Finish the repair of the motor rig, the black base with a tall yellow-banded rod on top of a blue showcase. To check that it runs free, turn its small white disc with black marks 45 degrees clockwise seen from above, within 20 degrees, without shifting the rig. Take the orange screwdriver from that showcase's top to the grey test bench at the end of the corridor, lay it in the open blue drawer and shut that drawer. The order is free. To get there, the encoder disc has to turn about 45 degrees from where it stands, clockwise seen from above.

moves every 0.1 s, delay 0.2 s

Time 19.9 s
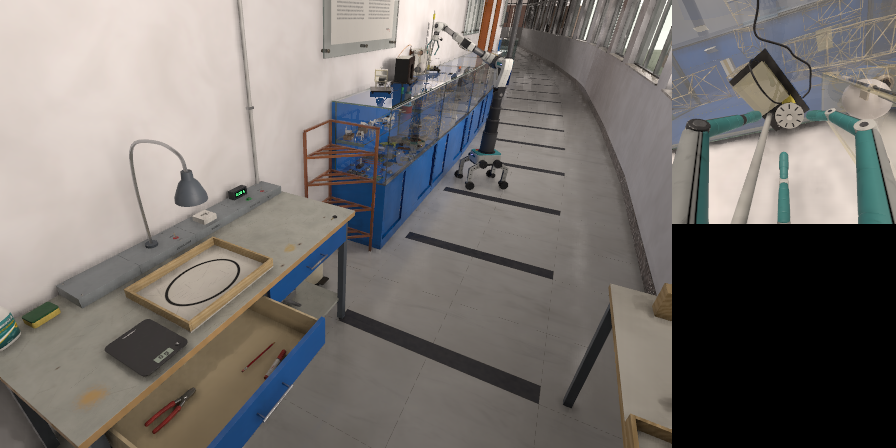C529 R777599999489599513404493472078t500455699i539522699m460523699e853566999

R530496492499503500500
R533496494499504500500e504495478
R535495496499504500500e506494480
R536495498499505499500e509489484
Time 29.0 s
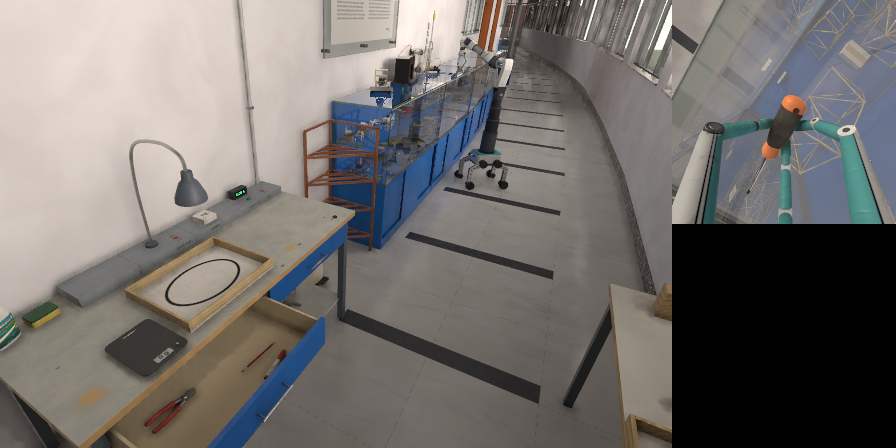C529 R894644999501600500408501538027t500477699i514512697m486512698e879567999

hold
Ri491487495m514481493
hold
Ri491486495m513480493
R502493499
R502488499i492487495m512480493
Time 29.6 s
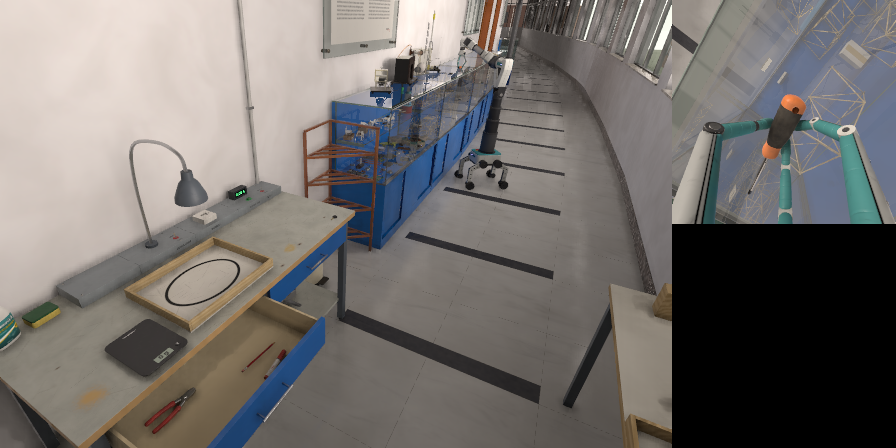C529 R894645999501600500407501538027t500477698i514511698m486512698e879567999

R502482499
R501479499i494487496
R500477498
R501475498501499500500
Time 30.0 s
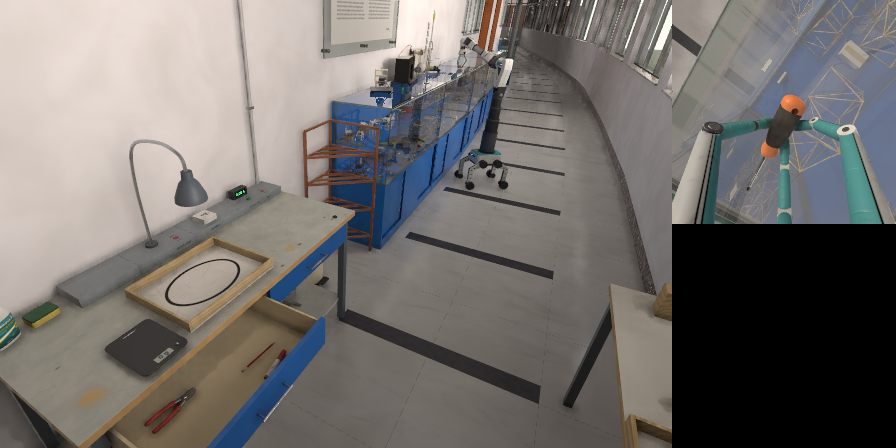C529 R894642999501600500408501538027t500475699i514510697m485510698e880566999

R501474496500498501500i495488497m511480493
R500472493500496501500
R499472486500495500500i496488497
R497471479500494500500
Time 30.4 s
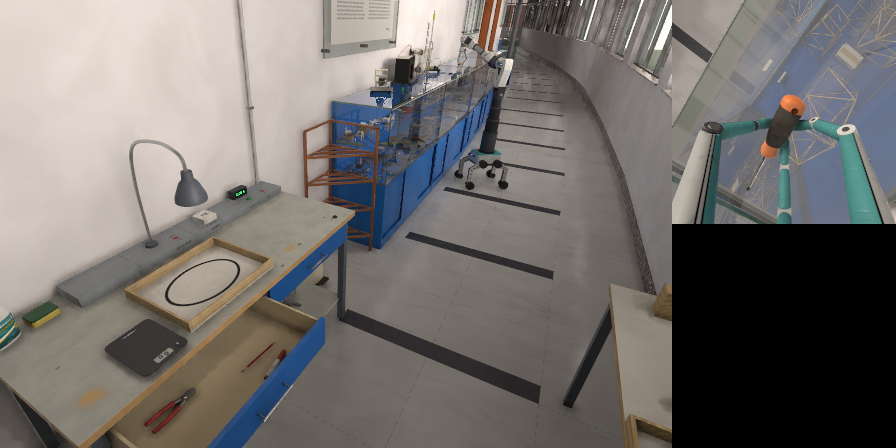C529 R893634999501600500407501537027t500475699i514510697m485510698e881564999

R494471470500494500500i497487497
R492473464500493500500e491483476
R492479462500492500500
R491484462500491500500i498487498
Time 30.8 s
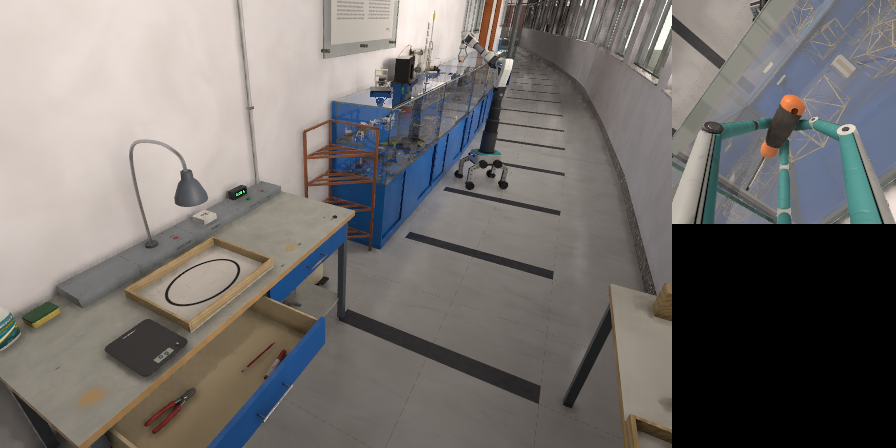C529 R892625999500600500405500531027t500475699i515510697m485510698e880559999

R491489462500490499500
R491492462500489499500
R490493462500489500500
R490494461500489500500
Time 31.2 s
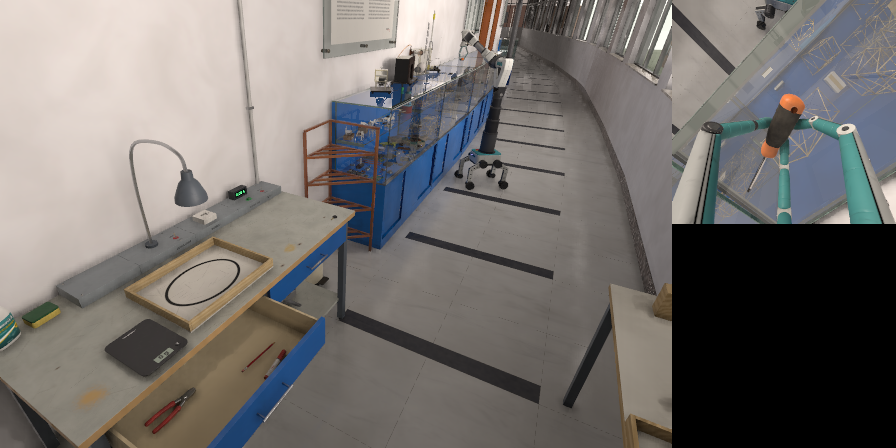C529 R889619999500600500402500521028t500475699i516509698m485509698e875553999

R490494461500489500500e493492470
R489494460499489500500t499521494i498487497m510481494
R489494460499489500500
R488495460499489500500
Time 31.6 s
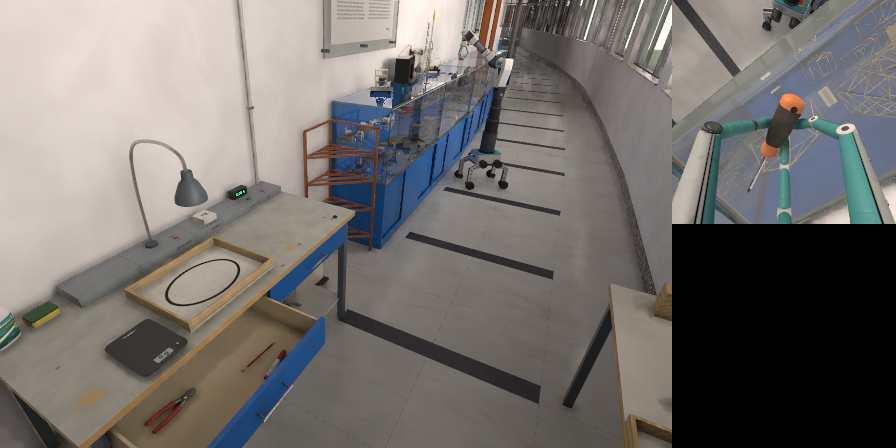C529 R885618999500600501400500508028t500475699i516509698m485509698e871550999

R489496460500489500500
R489496460500489500500
R489496461500490500500e497495468
R489496462500490500500
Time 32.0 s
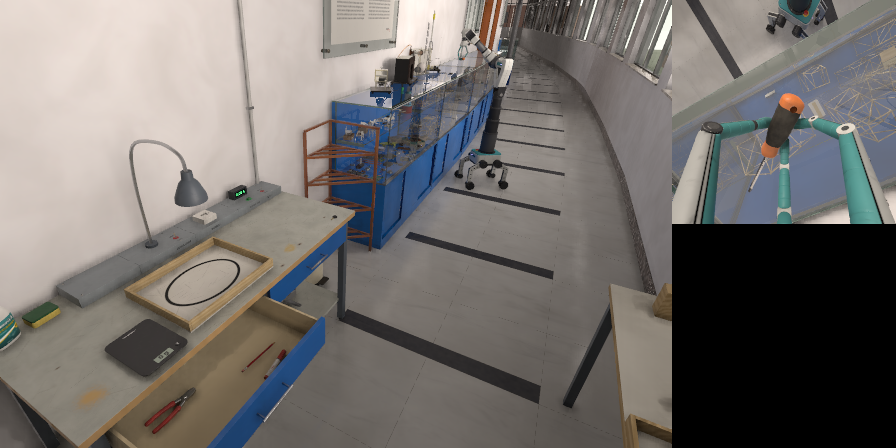C529 R880617999500600500400500495028t500474699i516508698m486509698e868547999

R489497464500491500500
R490498466500491500500
R490498469499492500500
R490497471499492500500
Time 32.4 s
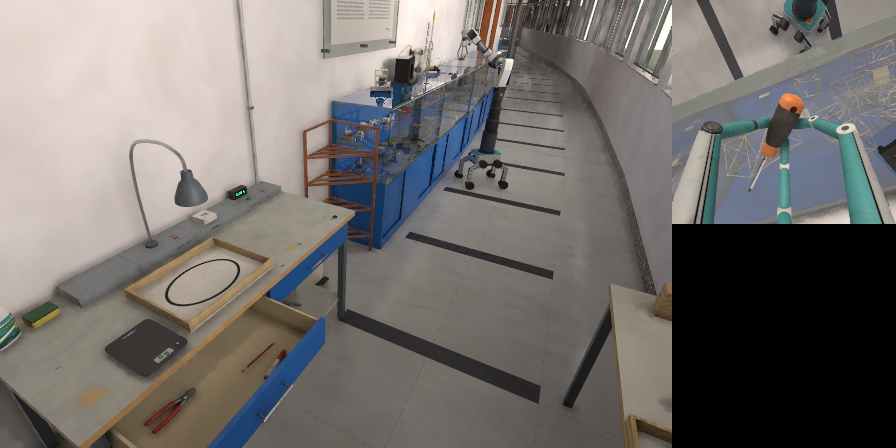C529 R876616999500600501401500484028t500474699i516508698m486509698e868545999

R491497474499493500500
R492498476500494500500
R493498479500495500500e501500485
R494498482500496500500e502500488
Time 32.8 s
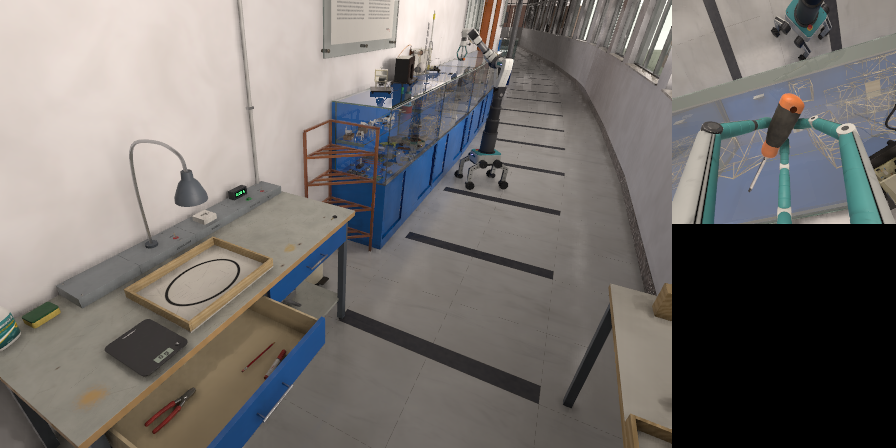C529 R872616999500600500403500474028t500474699i516508698m486509698e867546999

R497498488
hold
hold
hold
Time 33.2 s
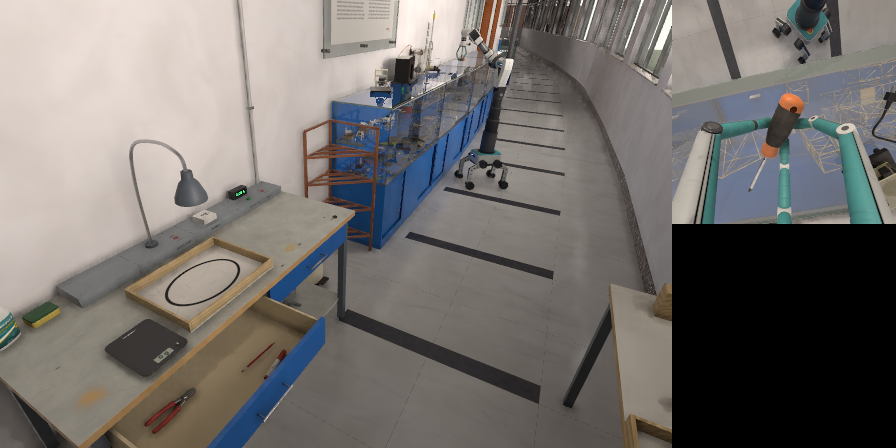C529 R870615999501600500405501470028t500474699i516508698m486509698e868546999

hold
hold
B500502502
B500506506
B501513512
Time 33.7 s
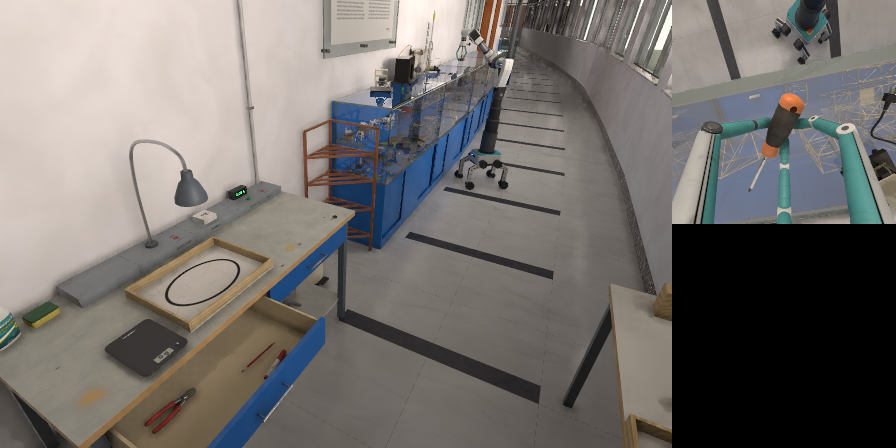C529 R870615999501600500405500469028t500474699i516508698m486509698e868546999

B501521518
B501529524
Rt499522493i499488497m510482493 B501536530
B502542536
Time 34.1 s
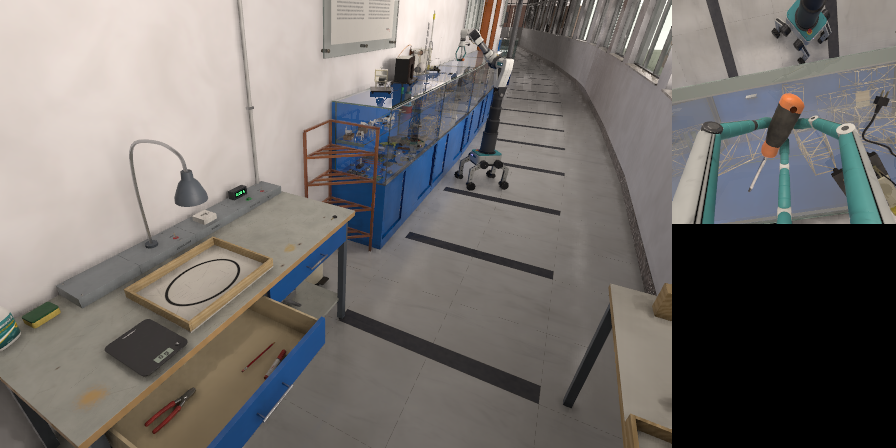C529 R865616999500600499406500466028t500474699i516508698m486509698e867546999

B501547542
B501552547
B501556551
B501561554
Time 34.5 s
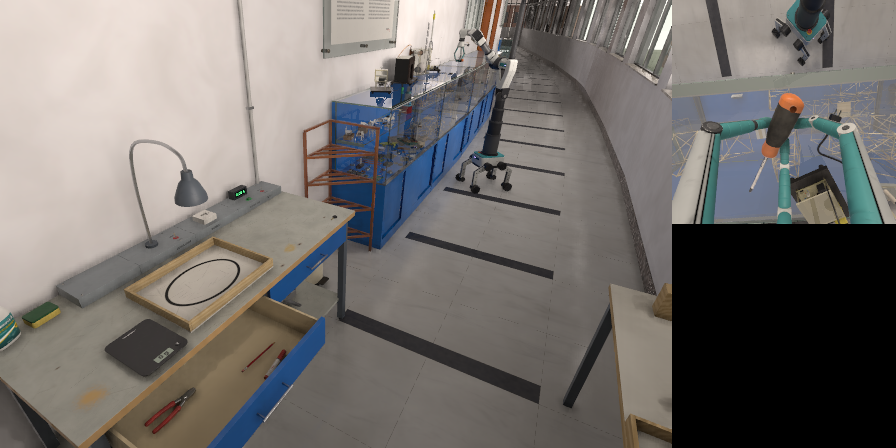C529 R854615999500600500410500457028t500474699i517508697m486509698e866546999

B500565557
B500568560
B500570563
B501572564
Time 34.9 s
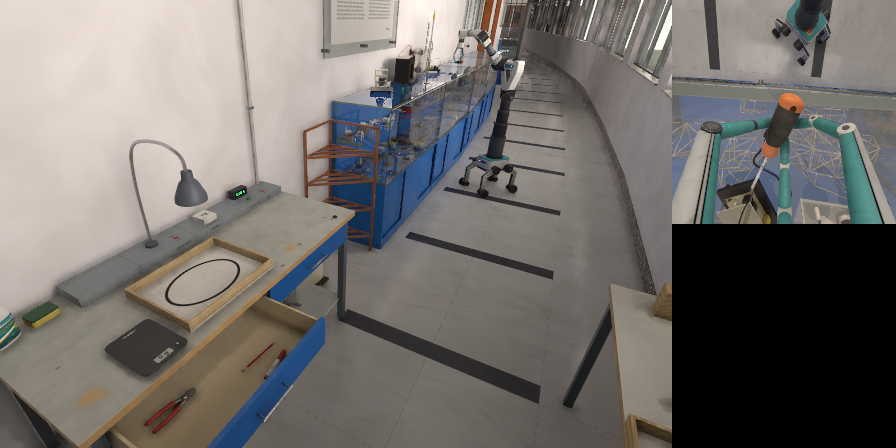C529 R841616999501600500418501443028t500474698i517508697m486509698e868546999

B501573565
B500573565
B500573564
R503498501500500501500 B500571563
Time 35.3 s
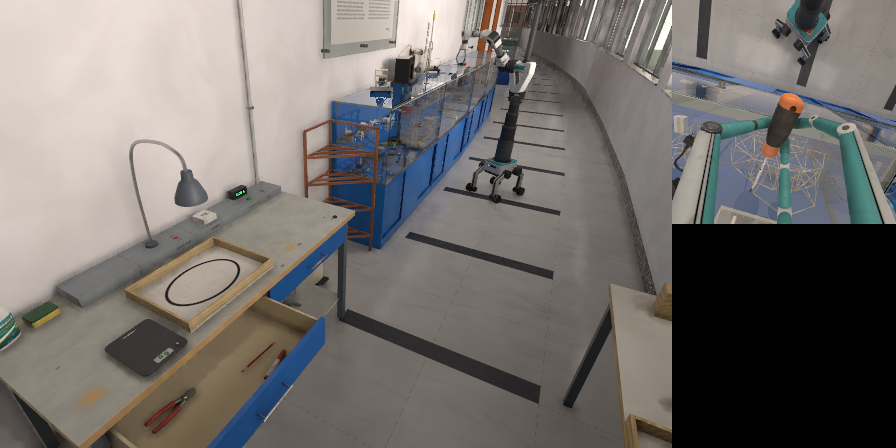C529 R836615999501600500429501430028t500474698i517508697m486509698e878546999

B500569561
B500566559
B501563555
R501499502 B501558552
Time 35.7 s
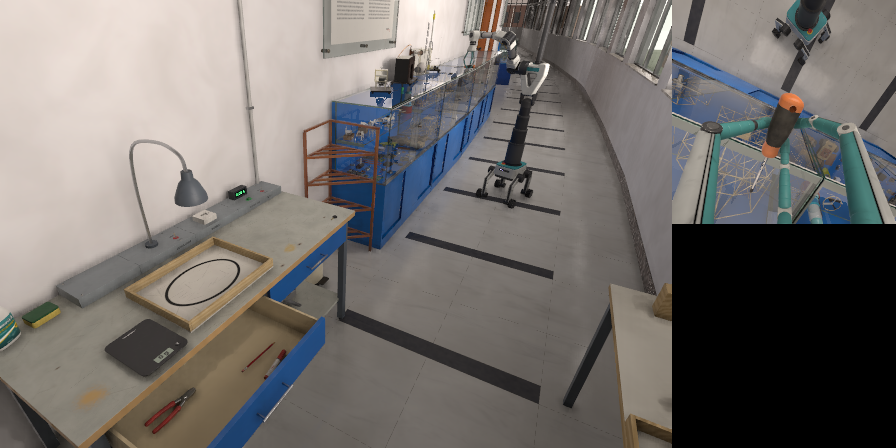C529 R839615999500600500443501418028t500474698i517508697m486510698e897546999

B501554548
B501549543
B501543538
B501536533
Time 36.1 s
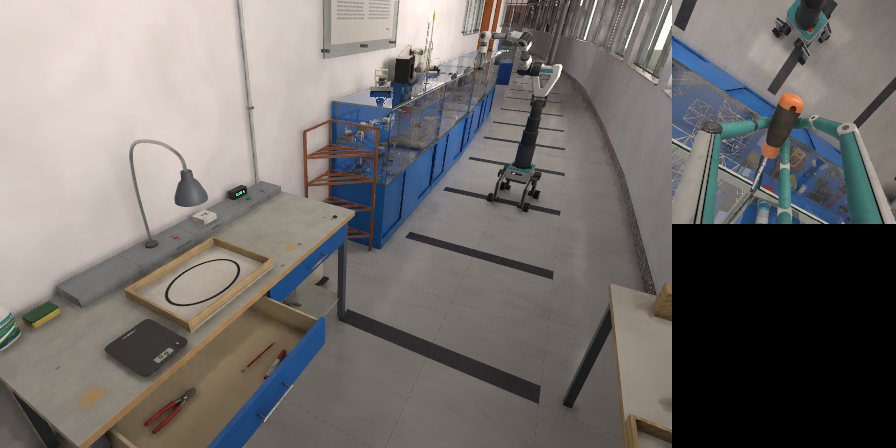C529 R851615999500600501459501409028t500474698i517508697m486510698e918546999

B501530527
B501523520
B501516514
B500509508
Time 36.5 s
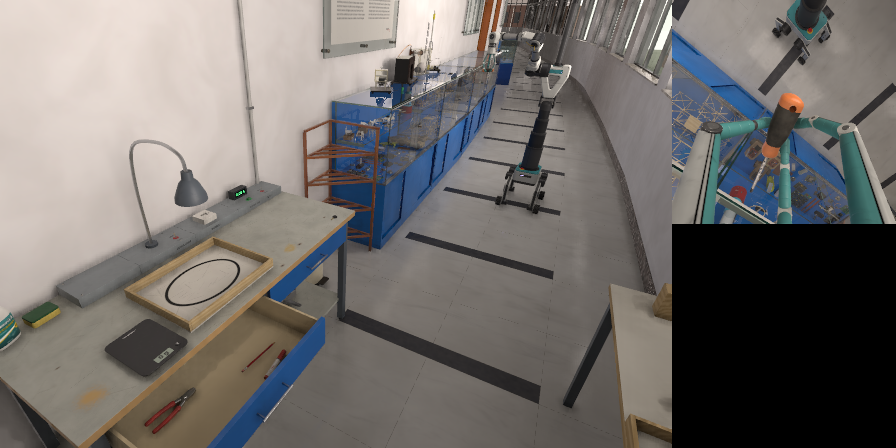C529 R861615999500600501469500405028t500474698i517508697m486510698e934546999

B501503503
B503500500
B508499499
B512500500
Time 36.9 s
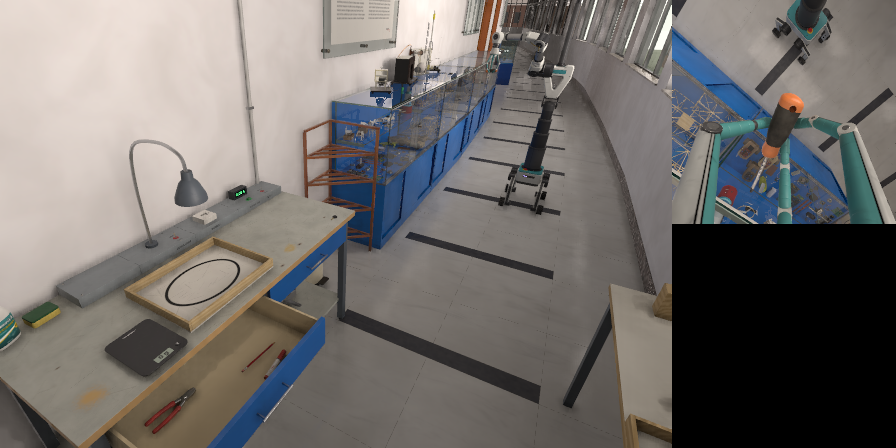C529 R865615999500600500471500404028t500474698i517508697m486510698e939546999

B517500500
B521501500
B525501500
B529500500
